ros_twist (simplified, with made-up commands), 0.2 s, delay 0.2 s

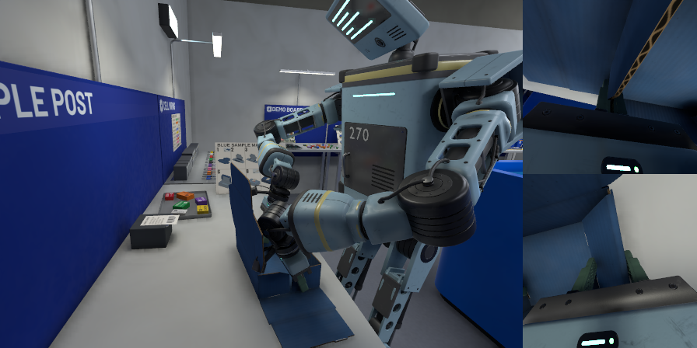R 393 -86 49, 32 -2 -95, -1 -100 1, 50. L 363 143 18, -39 1 -92, -3 -100 0, 2. Base. Camera 658 644 460, -31 -92 -25, -95 32 3

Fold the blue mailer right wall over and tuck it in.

right_twist: {linear: {x: 0.007, y: 0.001, z: 0.010}, angular: {x: -0.02, y: -0.06, z: 0.00}}
right_gripper: {position: 0.048}
left_twist: {linear: {x: 0.010, y: -0.004, z: 0.032}, angular: {x: 0.01, y: -0.04, z: -0.02}}
left_gripper: {position: 0.000}
cmd_vel: {linear: {x: 0.000, y: 0.000}, angular: {z: 0.00}}
